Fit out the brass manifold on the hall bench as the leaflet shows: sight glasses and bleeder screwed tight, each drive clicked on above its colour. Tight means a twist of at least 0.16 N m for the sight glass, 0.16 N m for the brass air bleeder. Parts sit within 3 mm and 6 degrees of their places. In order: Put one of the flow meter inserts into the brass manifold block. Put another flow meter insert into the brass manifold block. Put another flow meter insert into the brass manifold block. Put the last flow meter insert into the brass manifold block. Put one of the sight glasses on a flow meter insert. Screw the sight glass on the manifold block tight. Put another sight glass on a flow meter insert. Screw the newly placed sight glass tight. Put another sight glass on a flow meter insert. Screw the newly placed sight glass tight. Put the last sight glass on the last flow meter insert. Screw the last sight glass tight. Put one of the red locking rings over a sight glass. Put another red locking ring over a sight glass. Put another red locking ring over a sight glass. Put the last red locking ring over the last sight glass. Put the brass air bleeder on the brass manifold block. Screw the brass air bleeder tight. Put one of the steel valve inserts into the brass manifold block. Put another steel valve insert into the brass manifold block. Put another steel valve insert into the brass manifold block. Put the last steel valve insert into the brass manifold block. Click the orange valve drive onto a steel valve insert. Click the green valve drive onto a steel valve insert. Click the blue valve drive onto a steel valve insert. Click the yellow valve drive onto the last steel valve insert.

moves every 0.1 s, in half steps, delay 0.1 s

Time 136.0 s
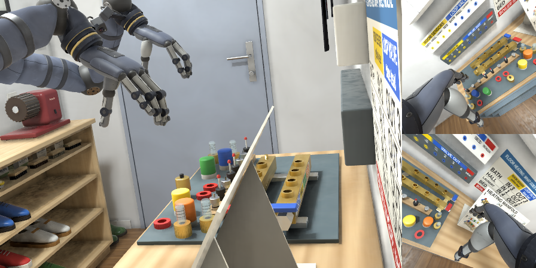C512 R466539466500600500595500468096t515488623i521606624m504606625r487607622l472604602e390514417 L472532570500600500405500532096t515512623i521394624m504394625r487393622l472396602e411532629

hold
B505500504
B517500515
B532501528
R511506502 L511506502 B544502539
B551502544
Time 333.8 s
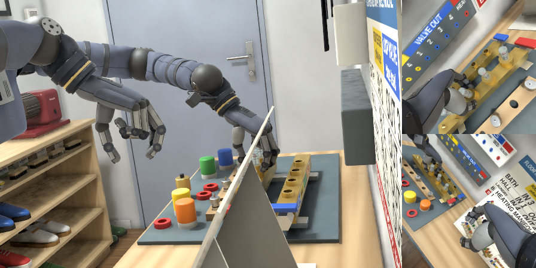C512 R466550447500600501600500509040t515519624i524574625m507574625r490540566l478539559e395501378 L520583519499600501417499555025t515473624i524433625m506433625r490459557l478459552e457524600

L503500500499570498500
L503502500500572500500t499487497m500504499r499499499
L503502500498574501500
L504502499498580501500
L504502499500586500500
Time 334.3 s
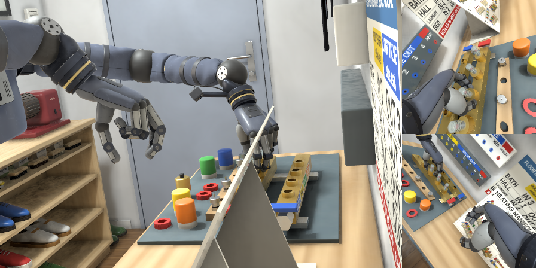C512 R466550447500600501600499509040t515519624i524574625m507574625r490540566l478539559e395501378 L520583520500600501470499595025t515473624i524433625m506433625r490458556l478458551e458526596

L503502500499578498500
L502502499497564500500t498489497r500499500
L500500497t499495499i500503500m500502500
L500500497500498500500t500501500i500499500m500499500r500501500
L500500500500462500500t500501500i500498500m500498500r500501500e491502554
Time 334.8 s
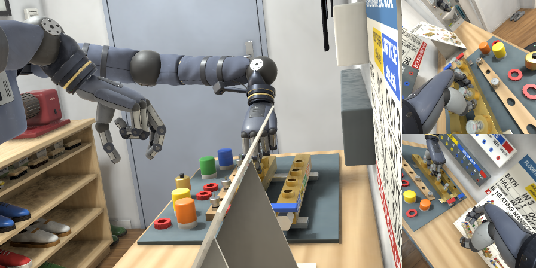C512 R467550447500600501600500509040t515519624i524574625m507574625r490540566l478539559e395501378 L521583519500600500529500596025t516473624i524432625m506433625r490457556l478458551e462526577

L501502502500430500500t500502500i500497500m500497500
L498500501500418500500t500503500i500496500m500496500
L499498498497420500500e482486572
L498498497497424500500t500503500
L499500498498428501500t500503500m500499500r500502503l500500503
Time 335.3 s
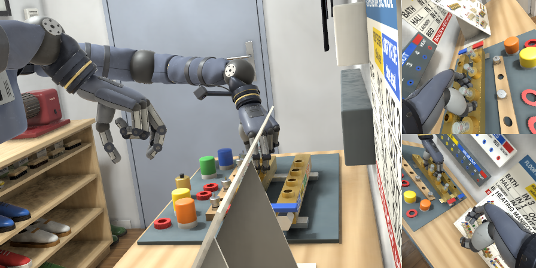C512 R467550447500600501600500509040t515519624i524574625m507574625r490540566l478539559e395501378 L521584520500600501470499595034t515477624i524428625m506428625r490458556l478458551e458525596

L499500498500430500500m500499500r500501506l501502505e495494516
L500498500500430500500r500501505l501502506
L500498500500426500500l500501503
L502498499500424500500r500500502l500500502
L502502499500418500500r500500502l500500502
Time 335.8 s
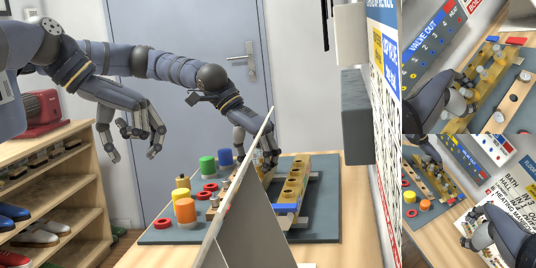C512 R467550447500600501600500509040t515519624i524574625m507574625r490540566l478539559e395501378 L520583520500600500417499555037t515479624i524427625m506427625r490460562l478460557e457523600

L500502500500408500500r500500502
L500500500500404500500r500500502e519512433
L500500500502402499500r500500502l501501501
L500502500503402500500
L500502500501404502500t500499500m500501500
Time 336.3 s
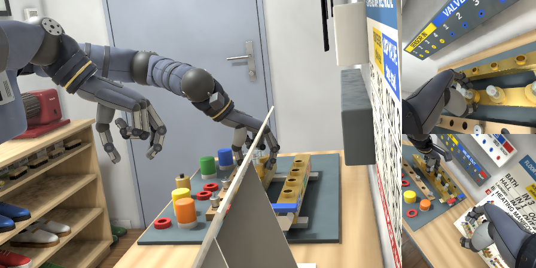C512 R467550447500600501600500509040t515519624i524574625m507574625r490540566l478539559e395501378 L521583520501600499404500473037t515480624i524427625m506427625r490460565l478460559e460527586

L499502498501418502500t500490500i500509500m500510500e506504415
L497500500502438503500t500498500i499500500m500501500
L498498501501462502500t500493499i499502500m500502499r500500499l500500499
Lt501489497i499502499m500502498r500500497l500500497
L498502501501498502500t501488497i500505499m500504498l501500497
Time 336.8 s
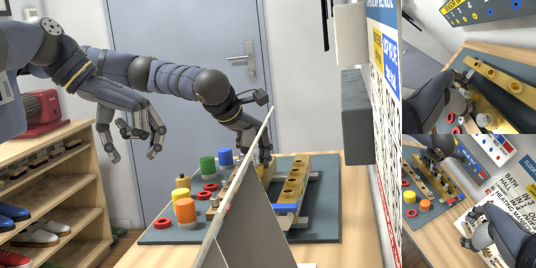C512 R467550447500600501600500509040t515519624i524574625m507574625r490540566l478539559e395501378 L521583519500600500441500419030t515476624i523430625m506431625r490460566l479461559e462529567

Lt501492498i500503499m500503499r500500497
Lt501491498r500500497l501499498
L500500503500502500500t501490498i500502500m499504500l500500498
L500500503500506500500t501488497i500504500m499506499r500500497l500500498
L502500503500520500500l500500498
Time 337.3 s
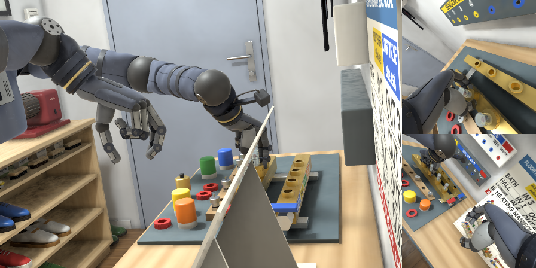C512 R467550447500600501600500509040t515519624i524574625m507574625r490540566l478539559e395501378 L520584519500600500441500419025t515473624i523432624m506432624r490460561l479460555e462529566

L502500503500540500500t500488497i499505499m500506498r500499497l500499498
L502500503500566500500t500487497l500499498
L502500503500590500500t499487497l500499498e495486589
L501500504500604500500r500499499
L501500504500608500500l500499499
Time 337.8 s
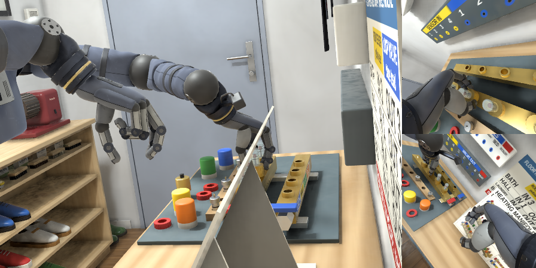C512 R467550447500600501600499509040t515519624i524574625m507574625r490540566l478539559e395501378 L520583519500600500410500456024t516473624i523434625m506433624r490459557l478459552e461528580

L501500504498606501500e482482582
L502502503498606501500r500499499e485472566
L502502503499596498500e491470544
L502500503499582498500
L504502502497574500500
